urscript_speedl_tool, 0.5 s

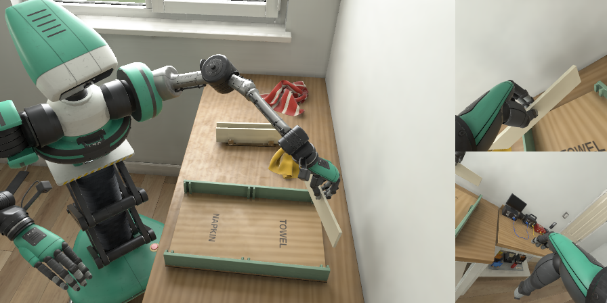R -355 773 467, 33 92 -20, 78 -39 -48, 96, tips 15 -12 123, 21 106 124, 4 106 125, -13 107 122, -28 104 102. L 274 813 736, -1 100 1, -100 -1 2, 1, tips 16 -40 124, 20 -57 126, 4 -55 125, -13 -53 121, -27 -51 109. Base. Camera 975, 0 66 75, 100 0 0

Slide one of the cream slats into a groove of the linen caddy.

speedl(in_tool([0.000, 0.000, 0.000, 0.00, 0.00, 0.00]), a=5) # right
rq_move(0) # right
set_thumb([0.000, 0.000, 0.000]) # right
set_index([0.000, 0.000, 0.000]) # right
set_middle([0.000, 0.000, 0.000]) # right
set_ring([0.000, 0.000, 0.000]) # right
set_little([0.000, 0.000, 0.000]) # right
speedl(in_tool([0.050, -0.021, 0.039, 0.00, 0.00, 0.14]), a=5) # left
rq_move(255) # left
set_thumb([-0.003, 0.002, 0.000]) # left
set_index([0.000, 0.000, 0.000]) # left
set_middle([0.000, 0.000, 0.000]) # left
set_ring([0.000, 0.000, 0.000]) # left
set_little([0.000, 0.000, 0.000]) # left
set_base([0.000, 0.000, 0.000])
